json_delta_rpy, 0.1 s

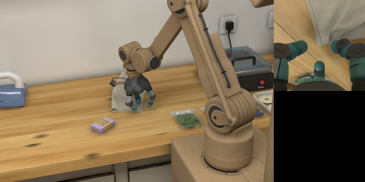R 202 -448 39, -13 7 -99, -86 -51 8, 46, tips 0 -34 119, 29 17 119, -29 17 119. Camera 590 1119 885, -21 -87 -44, -97 25 -4

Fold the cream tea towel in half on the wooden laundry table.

{"arm": {"position": {"x": 0.1, "y": -0.3, "z": 12.4}, "grip": 0.36, "thumb": {"thumb_x": 0.0, "thumb_y": 1.6, "thumb_z": 0.6}}}
